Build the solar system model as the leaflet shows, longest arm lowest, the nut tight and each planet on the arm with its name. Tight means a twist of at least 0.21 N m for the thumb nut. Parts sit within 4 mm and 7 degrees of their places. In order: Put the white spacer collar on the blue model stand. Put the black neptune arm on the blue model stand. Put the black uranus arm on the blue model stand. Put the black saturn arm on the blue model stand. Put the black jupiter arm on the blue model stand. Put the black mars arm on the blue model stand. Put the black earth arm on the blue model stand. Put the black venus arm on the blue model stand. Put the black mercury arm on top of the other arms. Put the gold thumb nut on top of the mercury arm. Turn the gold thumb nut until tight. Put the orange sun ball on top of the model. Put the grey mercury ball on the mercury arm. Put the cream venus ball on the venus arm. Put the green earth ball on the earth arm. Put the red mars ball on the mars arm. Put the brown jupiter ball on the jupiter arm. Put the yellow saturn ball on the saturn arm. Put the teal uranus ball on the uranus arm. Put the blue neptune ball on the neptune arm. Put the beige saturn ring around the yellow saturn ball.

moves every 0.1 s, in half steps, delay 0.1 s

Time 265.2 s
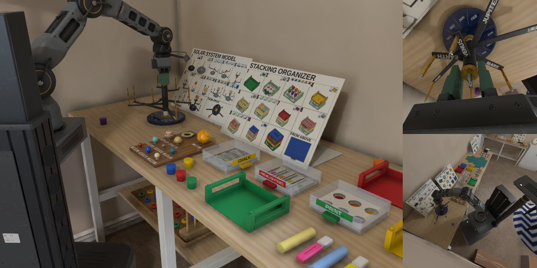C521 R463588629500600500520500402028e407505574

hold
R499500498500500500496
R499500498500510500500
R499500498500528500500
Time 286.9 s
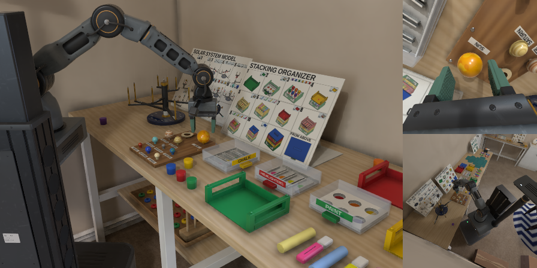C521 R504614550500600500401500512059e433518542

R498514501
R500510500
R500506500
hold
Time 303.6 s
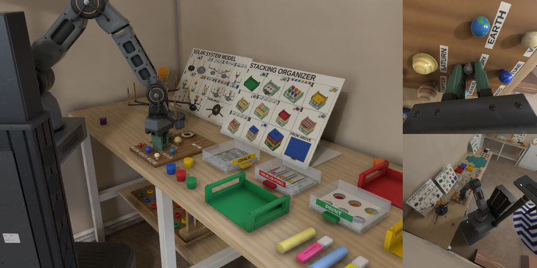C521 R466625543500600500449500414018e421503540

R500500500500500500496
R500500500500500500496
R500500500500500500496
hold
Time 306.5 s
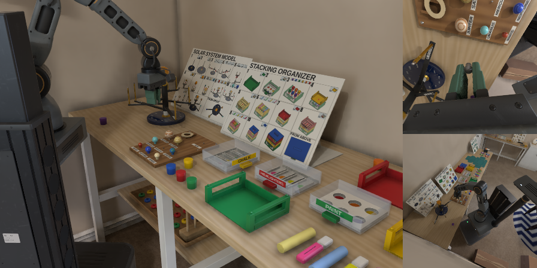C521 R458587573500600500448500414012e394487547

R484448581
R483458585
R480470590
R479480595
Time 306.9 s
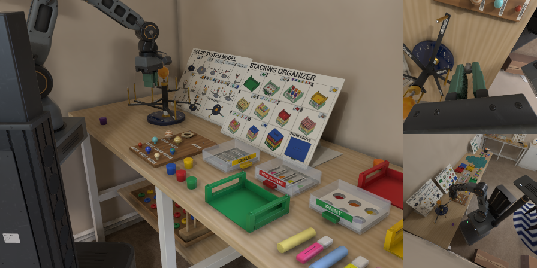C521 R454578591500600500448500415012e391487551

R481484598
R483486598
R485484597
R485484597
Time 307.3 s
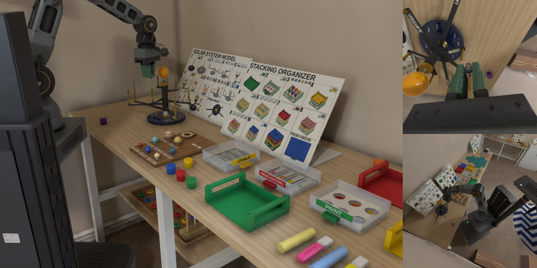C521 R450575608500600500448499415012e393490559

R483484598
R491490591
R508496579
R523502560
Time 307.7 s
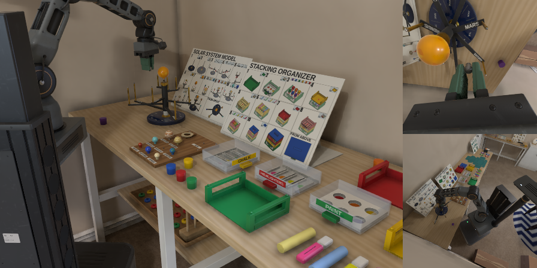C521 R448572630500600499448499415012e396495569

R526506544
R521510527
R514516512
R507516502
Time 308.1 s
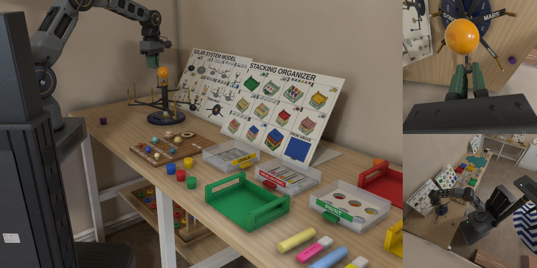C521 R452573636499600500448500415012e400500574

R502516499
R502514499
R500512500
R499508498
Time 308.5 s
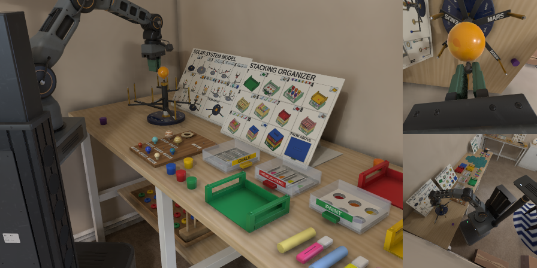C521 R453577636500600500448500415012e401501575

R499506498
hold
hold
hold
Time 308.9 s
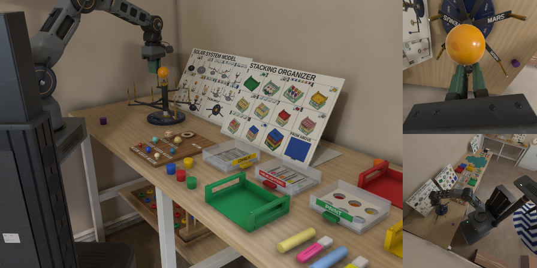C521 R453578636500600500448500415012e401501575

hold
R503502501
hold
R500502500
R499502498
hold
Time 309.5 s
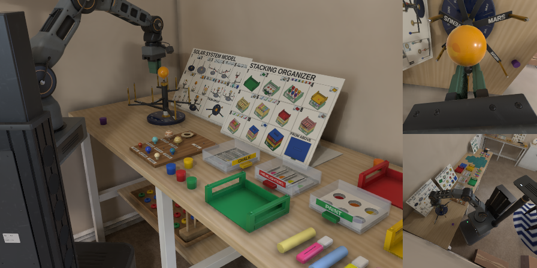C521 R453578636500600500448500415012e401501575

hold
hold
R500502500
R500504500
R500506500
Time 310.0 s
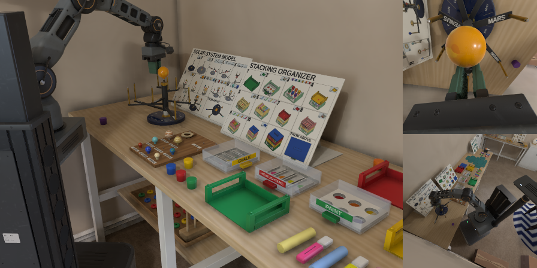C521 R453579636500600500448500415012e401501575

hold
R500504500
R500504500
R500504500
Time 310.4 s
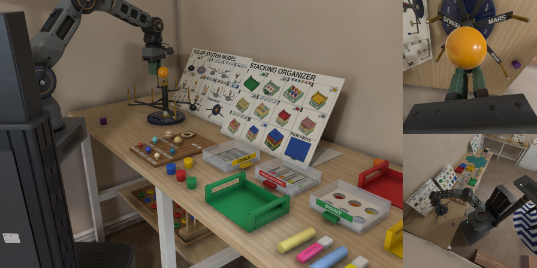C521 R453580636500600500448500415012e402501575

R500504500
R500504500
R498504501
hold
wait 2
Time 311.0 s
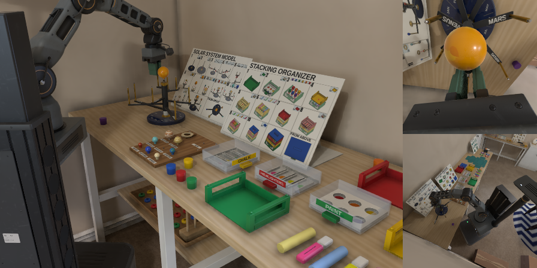C521 R453580636500600500448500415012e401501575

R500502500
R500500500
R500498500
hold
R500496500
hold
hold
R500496500500500500514
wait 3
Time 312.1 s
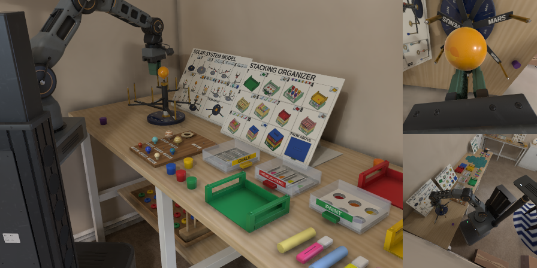C521 R453579636499600500448500415023e402501575

R500500500
hold
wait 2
R500496500
R500490500
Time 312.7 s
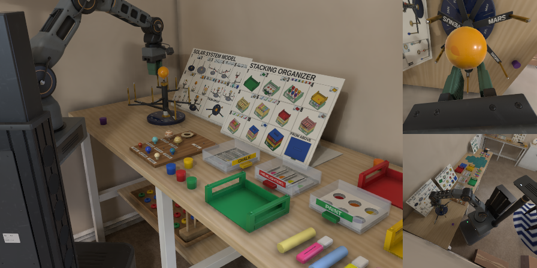C521 R453579636499600500448500415026e402501575

R498484501
R496482501
R493474498
R488468487
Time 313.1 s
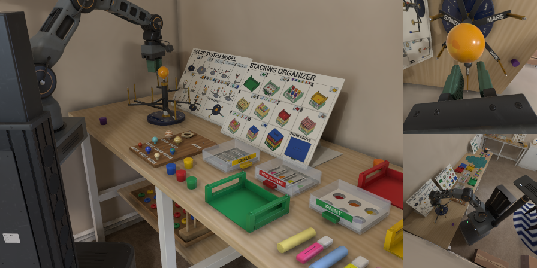C521 R452574636500600500448500415026e400500574

R477474465
R469486447500498500500
R478498423500494500500
R492508408500490500500
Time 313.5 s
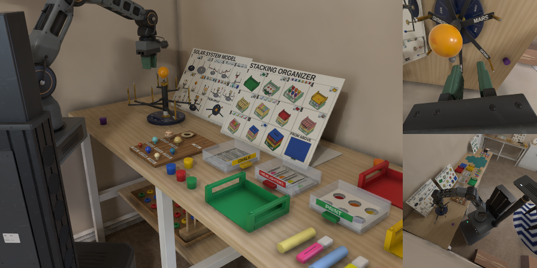C521 R448572626500600500449500414026e395493566

R504516398500486500500
R507518397500484500500
R511518396498484501500
R512516393498482501500
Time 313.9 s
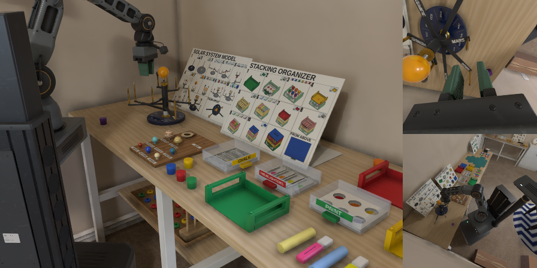C521 R449576601500600500460500408026e391488555

R513516395498482501500
R514518397500484500500
R517524400500486500500
R522532403497488499500
